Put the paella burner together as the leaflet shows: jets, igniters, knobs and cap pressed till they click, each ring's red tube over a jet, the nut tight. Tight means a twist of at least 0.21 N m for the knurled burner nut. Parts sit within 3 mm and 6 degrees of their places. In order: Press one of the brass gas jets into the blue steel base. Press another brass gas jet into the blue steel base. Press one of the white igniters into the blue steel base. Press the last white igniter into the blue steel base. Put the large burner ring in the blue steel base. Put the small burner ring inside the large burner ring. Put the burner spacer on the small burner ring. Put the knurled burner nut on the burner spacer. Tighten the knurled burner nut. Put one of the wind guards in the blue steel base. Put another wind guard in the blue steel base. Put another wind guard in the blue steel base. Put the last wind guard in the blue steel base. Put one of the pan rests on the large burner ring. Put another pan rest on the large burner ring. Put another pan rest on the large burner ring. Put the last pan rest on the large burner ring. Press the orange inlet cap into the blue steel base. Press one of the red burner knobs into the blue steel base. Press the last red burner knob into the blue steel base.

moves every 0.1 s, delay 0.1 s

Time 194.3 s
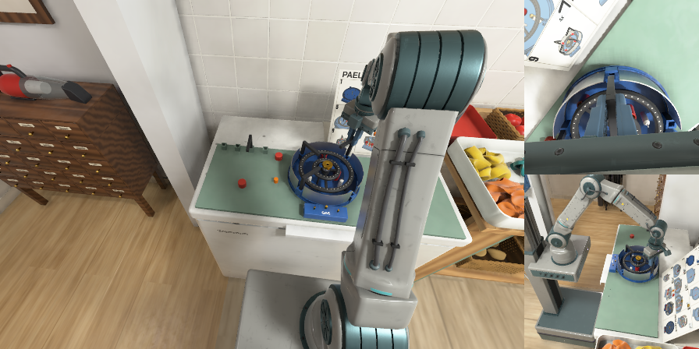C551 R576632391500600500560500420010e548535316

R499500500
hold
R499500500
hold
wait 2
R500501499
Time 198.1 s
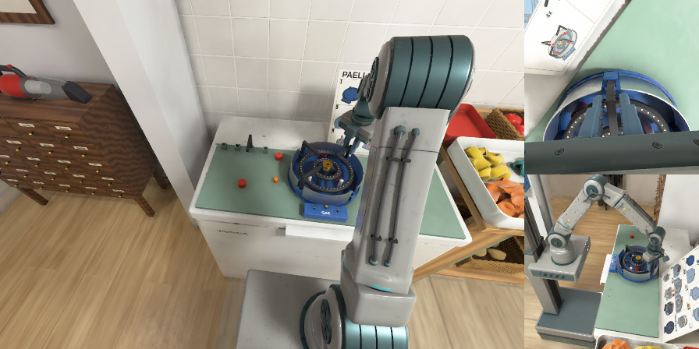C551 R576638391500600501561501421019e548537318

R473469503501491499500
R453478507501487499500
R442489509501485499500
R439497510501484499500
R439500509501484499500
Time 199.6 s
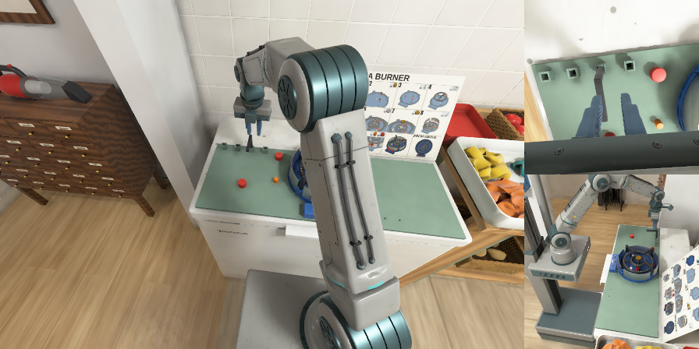C551 R492633404501600509599500485023e519543321

hold
hold
hold
hold
hold
R502500500
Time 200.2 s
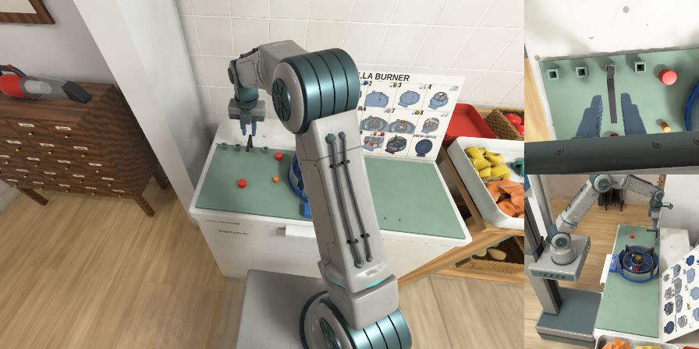C551 R490633404501600510599500487023e518543322

hold
hold
hold
R500504502
R500509505
R500512507
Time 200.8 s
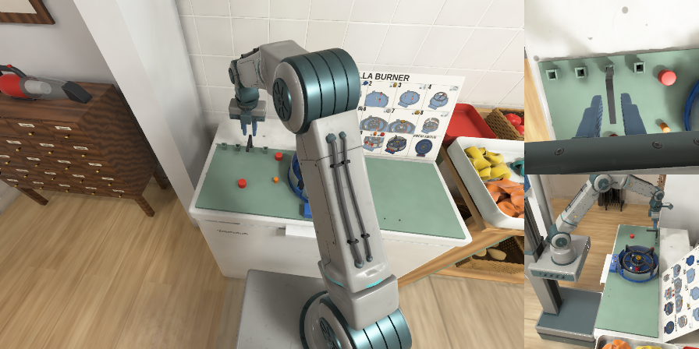C551 R490635405501600510599500487023e518544323

R500512507500501500500
R500516504
R500520501500500500500
R500517499
R500510500
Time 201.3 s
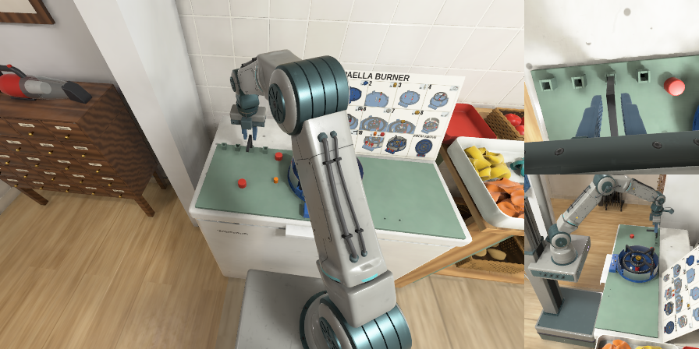C551 R490642407501600509599500486023e517548326

hold
R500501500
R500500500500500500477
hold
hold
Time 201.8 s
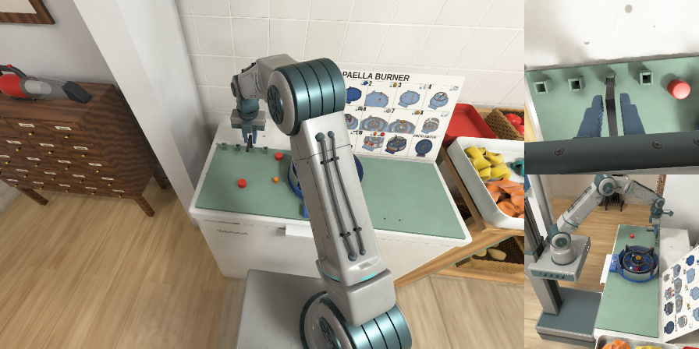C551 R490645407501600509599500486009e517549327

hold
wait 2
R501479500500502500500
R503459498500506500500
R515448490500519501500
R530450481499532501500
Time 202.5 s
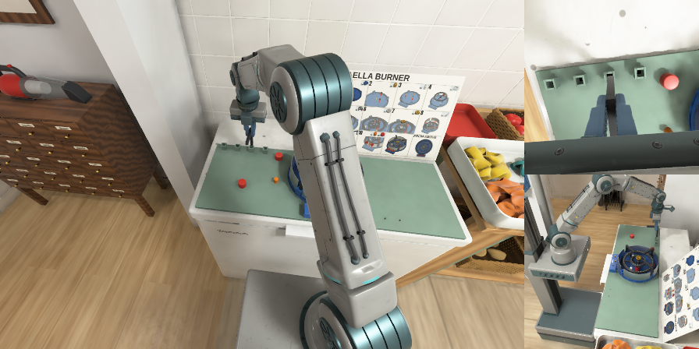C551 R493631405502600509596501473010e518543321

R542455473498539501500
R547462469498540501500
R550468467498540501500
R552472466498540501500
R555481464498540501500
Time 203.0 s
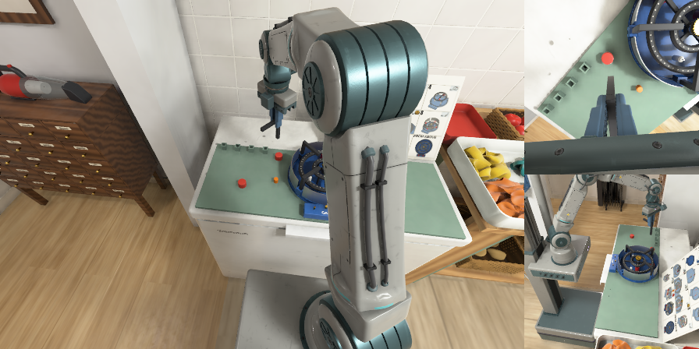C551 R515613391504600505559501419010e525531306

R556490464499540501500
R557496463499540501500
R557498463499540501500
R557500463499540502500
R556501463500540502500
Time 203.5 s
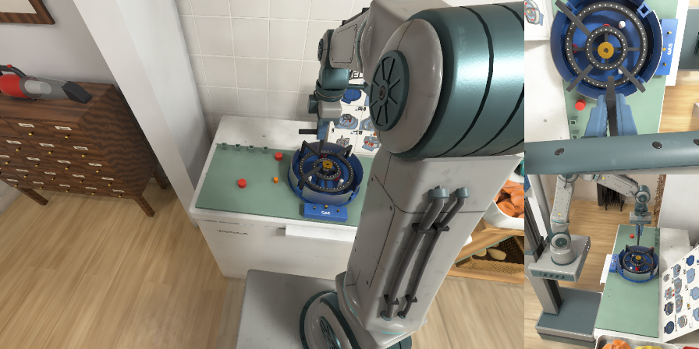C551 R548609369502600500480501402010e537521286

R555506465500539501500
R551515467500538501500
R536533477500535501500
R520547487501529500500
R508547495500517499500
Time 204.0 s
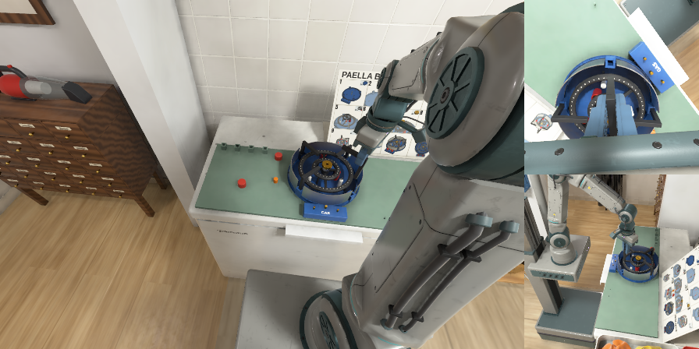C551 R570622355500600500424500435010e542520283

R502536498500506500500
R501519499
hold
R499500500
hold
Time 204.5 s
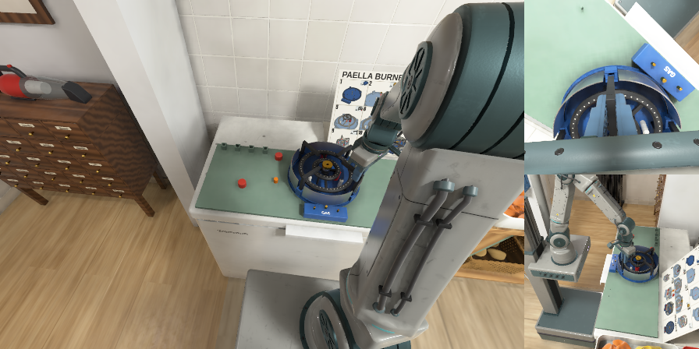C551 R571632354500600500420500440010e541522289

R500500500
hold
R500501500
R500503500
R500505500
R501505500
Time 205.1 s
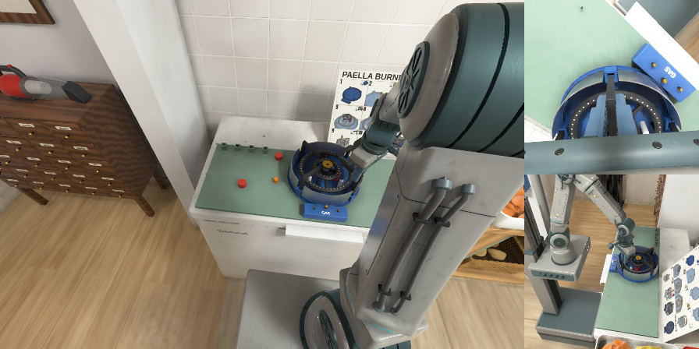C551 R571633354500600500420500440010e541522289

R500505500
R500505500
R500505500
R500505500
R500505500
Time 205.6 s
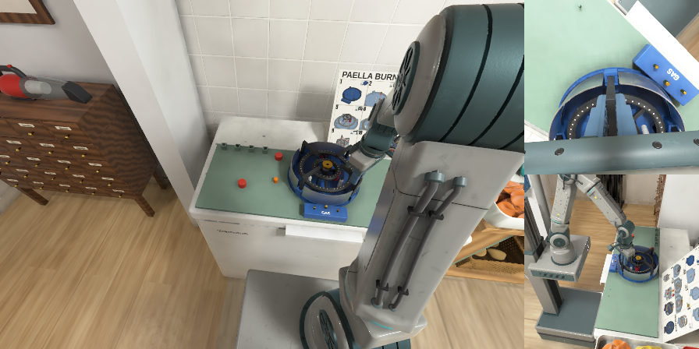C551 R571637354500600500420500440010e541523292

R500505500
R500505500
R500505500
R500505500
R500506500
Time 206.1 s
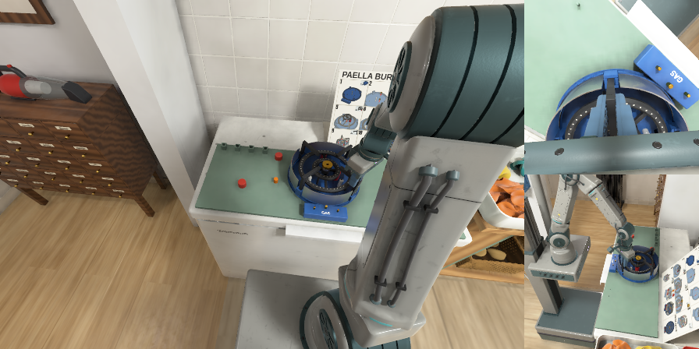C551 R571639354500600500420500440010e541523294

R500506500
R500505500
R500504500
hold
hold
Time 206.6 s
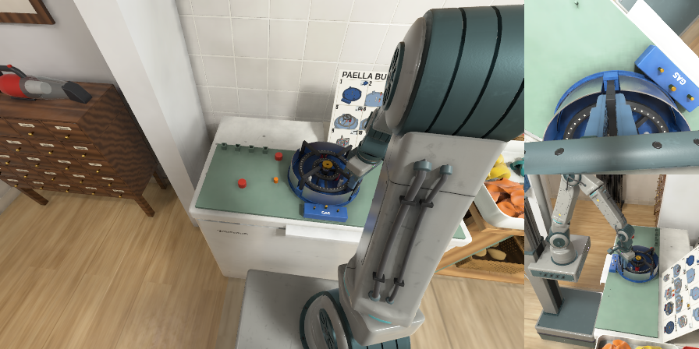C551 R571642354500600500420500440010e541524296

R500500500
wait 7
R500500500500500500515
R500500500500500500509
hold
hold
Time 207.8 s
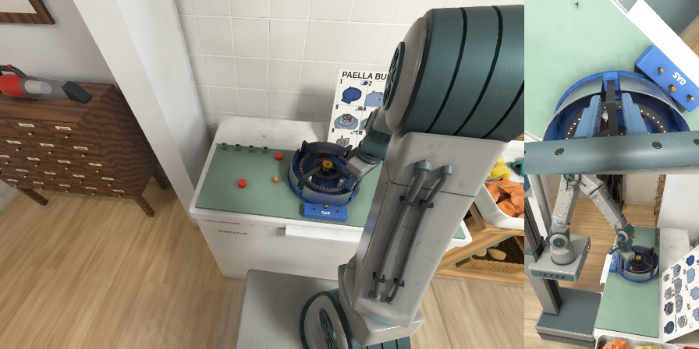C551 R571642354500600500420500440023e541524296

R500496500500499500500
R499481501500496500500
R492468503500491500510
R473469508500482500500
R454479514500474500500
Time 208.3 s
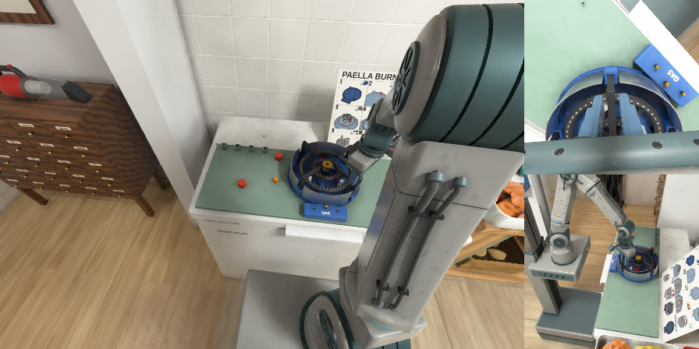C551 R568632355500600501427500432029e540522288

R443490518500470500500
R441497519500469500500
R440500518500470500500
R440503518500470500500
R443513517500470500500
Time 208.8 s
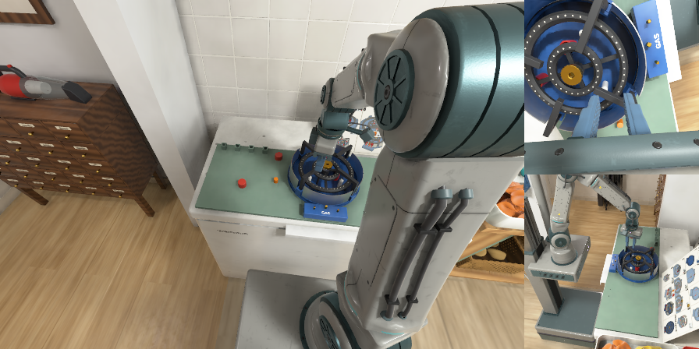C551 R541628364500600500469500405029e535522289

R448525516500470500500
R459538513500471501500
R471545509500473501500
R484541505500478501500
R492531502501484500500
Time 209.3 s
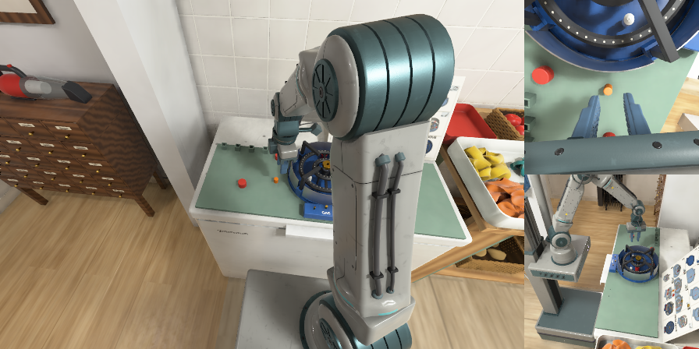C551 R515646372500600500528500404029e525531307

R498516500501492500500
R500505500
hold
hold
R500507500500495500500
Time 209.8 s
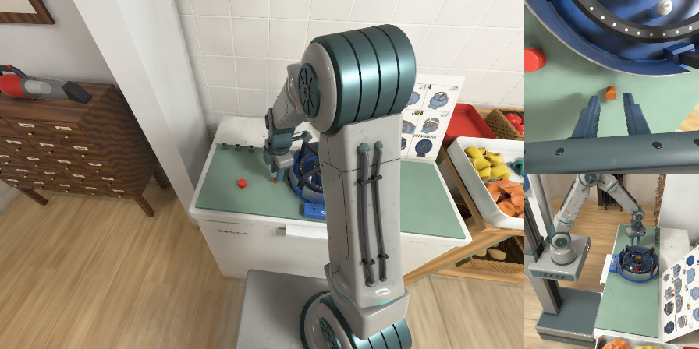C551 R513652372500600501538500407029e524532309

R499514500500491500500
R499516501500494500500
R499513500500498500500
R500510500
R500507500
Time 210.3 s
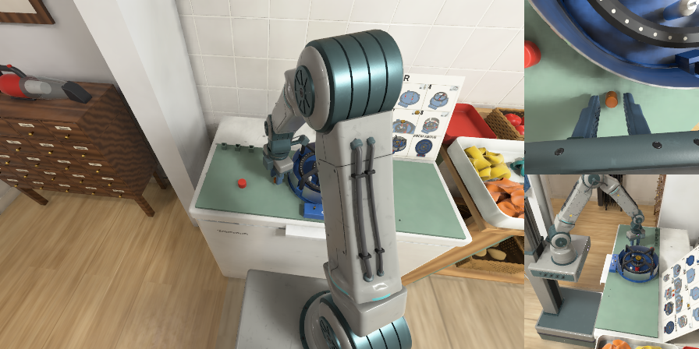C551 R513659372500600500546500411029e524535314

R500504500
hold
hold
R500500500500500500471
hold
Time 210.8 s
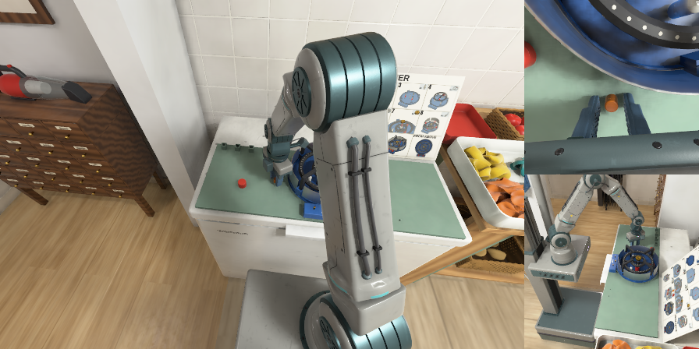C551 R513660372500600500545500411029e524536314

hold
hold
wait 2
R503482498500494500500
R505463496500487500500
R511450491500482500500
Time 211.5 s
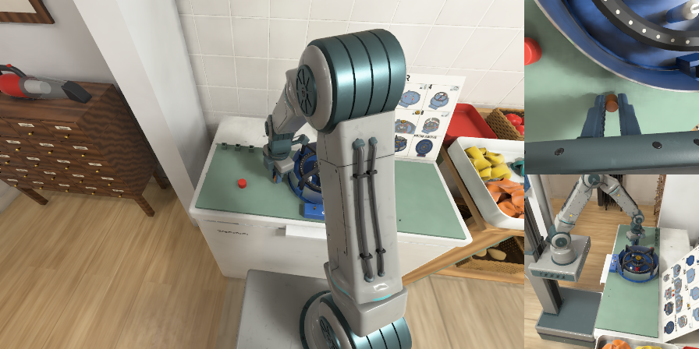C551 R514653371500600501554501416015e526532309

R516446487500479500500
R524449481499478500500
R531457475499477500500
R539474469499477500500
R544490463500478499500
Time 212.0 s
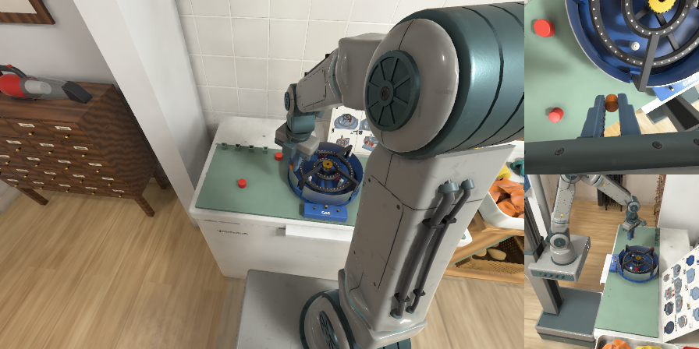C551 R526629362499600501581501441015e536523291

R546504462500478499500
R545515463499478500500
R537528470499478500500
R527537478500480499500
R515537488500487499500
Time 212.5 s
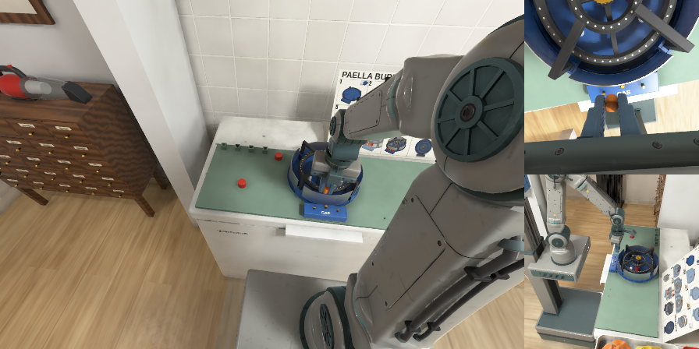C551 R549639343500600501598501482015e542519279

R505531496
R500518500500499500500
hold
hold
hold
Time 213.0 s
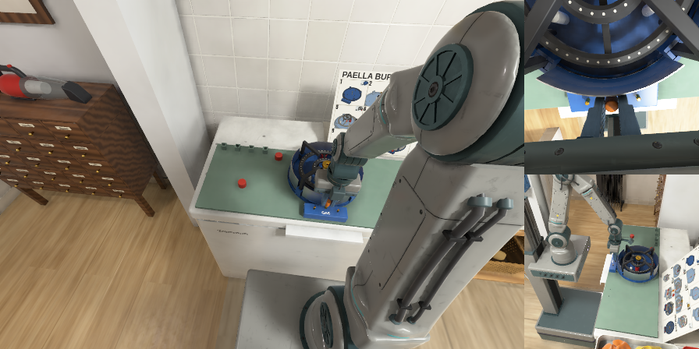C551 R550648342500600501599500486015e543521286

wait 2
R501501500
R501503500
R501505500
R500506500
R500506500
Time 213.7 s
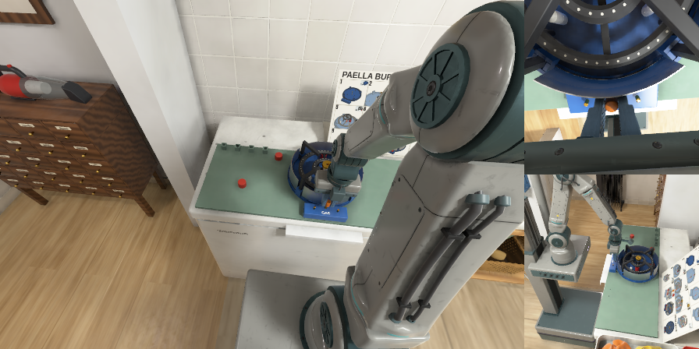C551 R551649342500600501599500486015e543521287

R500506500
R500506500
R500506500
R500506500
R500506500
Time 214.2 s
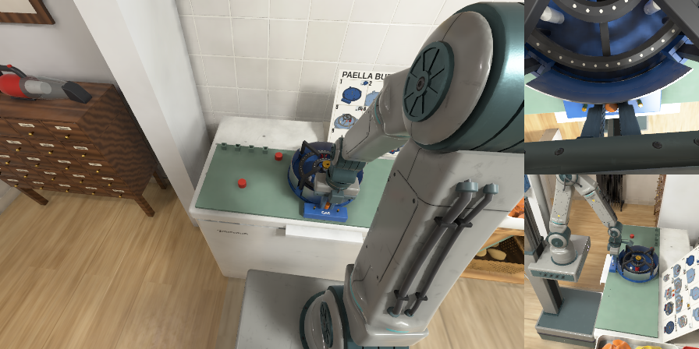C551 R551652342500600500599500486015e543522290

R500505500
hold
hold
R500500501
hold
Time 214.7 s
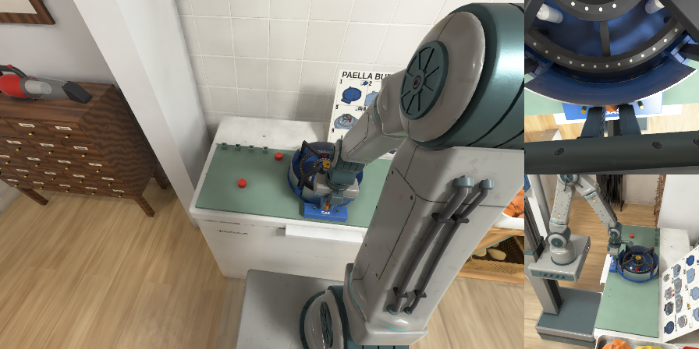C551 R551653342500600500599500486015e543522291

hold
hold
R500500500
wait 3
R500500500500500500514
R500500500500500500510
hold
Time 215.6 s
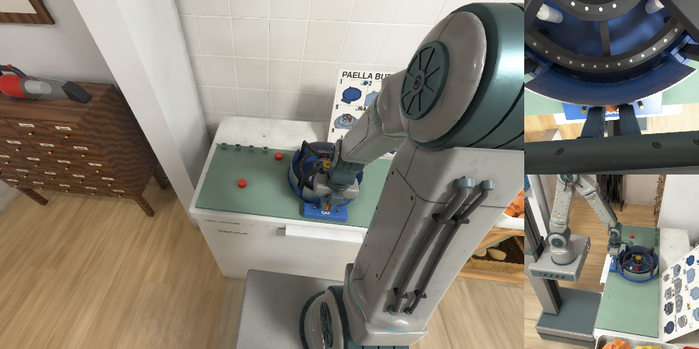C551 R551653342500600501599500486016e543522291

hold
R500499500
R500487501
R500470501500500500518
R493457503
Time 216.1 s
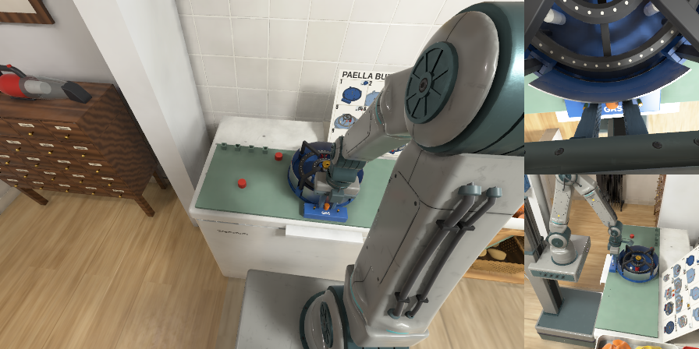C551 R551647342500600501599500486025e543521285

R482451508
R467459514
R453473519
R445488523
R443500524
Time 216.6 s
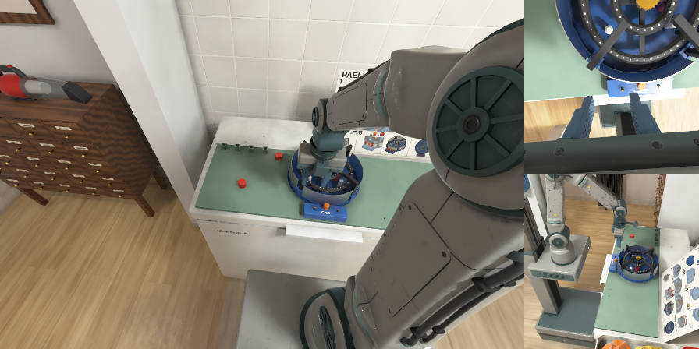C551 R534629349500600501599500486043e541519276

R444510523
R445519522
R446525522
R448528522
R450529521
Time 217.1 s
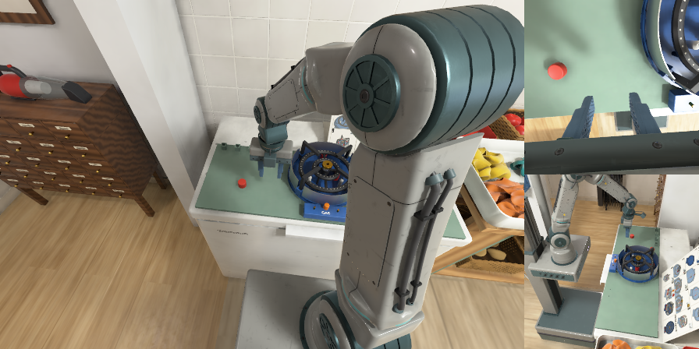C551 R504637361500600500599500486043e532524294

R453529519
R463526515
R474523511
R487515506
R496506502
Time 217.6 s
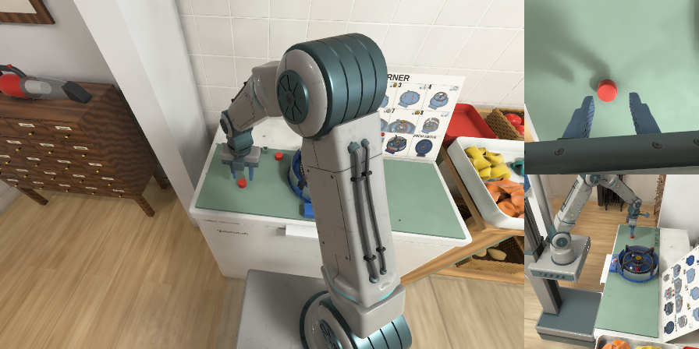C551 R484651369500600500599500486043e519535311

hold
hold
R499508499
R498515498
R499516499
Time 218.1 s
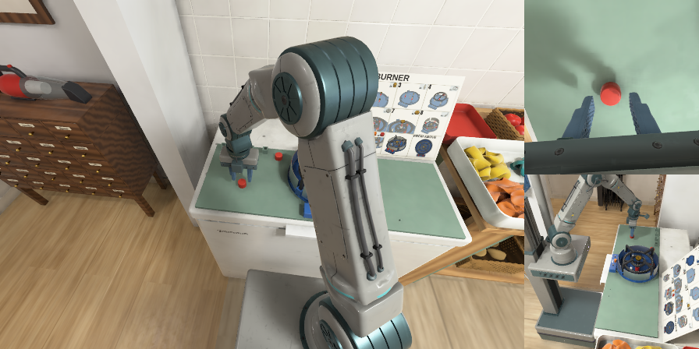C551 R483655369500600500599500486043e517537313

R500513499
R501511499
R500508500
hold
hold
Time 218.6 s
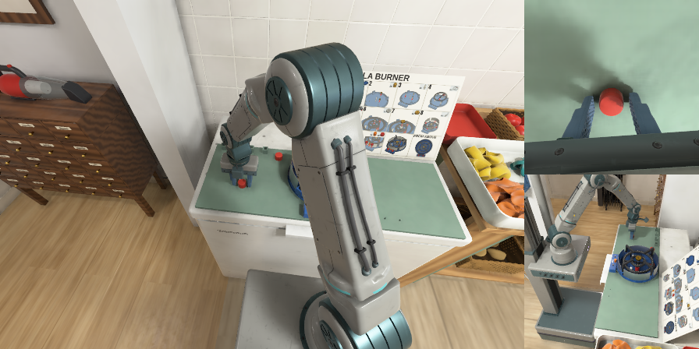C551 R483660369500600500599500486043e516539315

R501500500500500500460
R501500500500500500460
R500500500500500500467
hold
hold
hold
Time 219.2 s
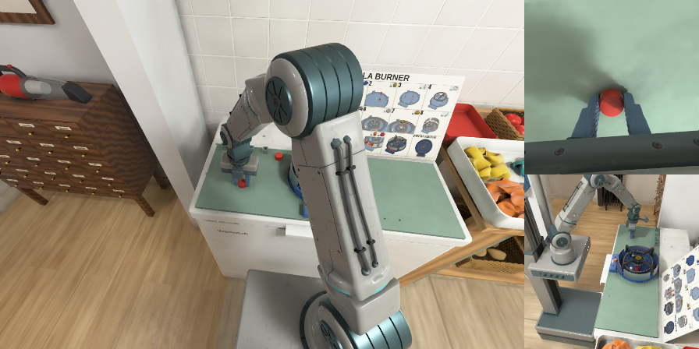C551 R483660369500600500599500486029e516539315

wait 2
R509483495500503500500
R520466490500507500500
R535459484500510500500
R546463479499512500500
R551466476499512500500
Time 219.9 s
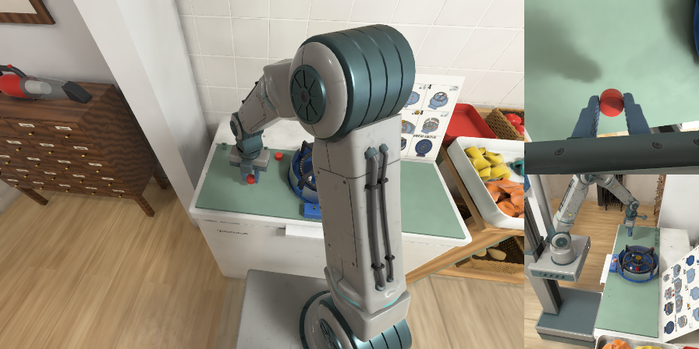C551 R494647364500600501597501475029e522531306

R553466474500512500500
R553468474500512500500
R554471474499512500500
R556483474499512499500
R556498474500512499500
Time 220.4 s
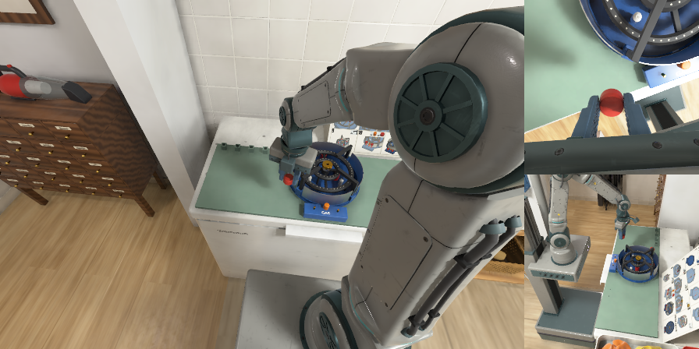C551 R523630350499600501589502454029e537520282

R547521478500512499500
R535539484499511500500
R519543492499507500500
R506535497500503499500
R501519499
